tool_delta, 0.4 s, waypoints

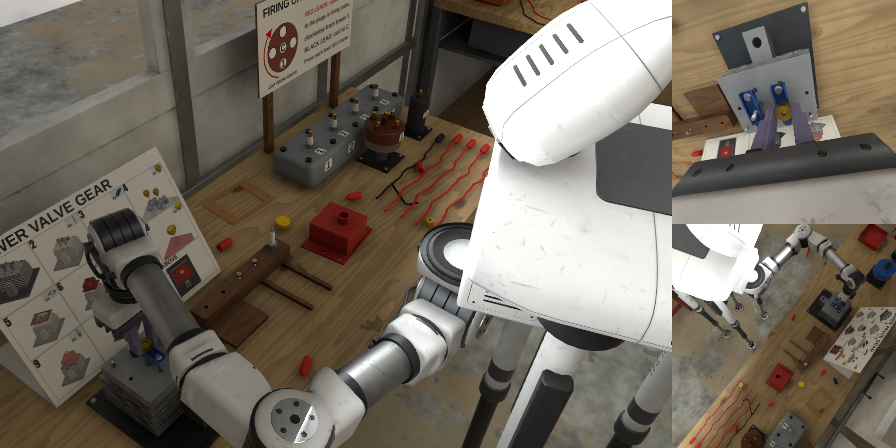R -267 790 628, 1 100 1, -57 1 -82, 21. Base. Camera 957, 3 64 76, 100 -5 0

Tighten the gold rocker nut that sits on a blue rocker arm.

R500500500500500500511 B500500500
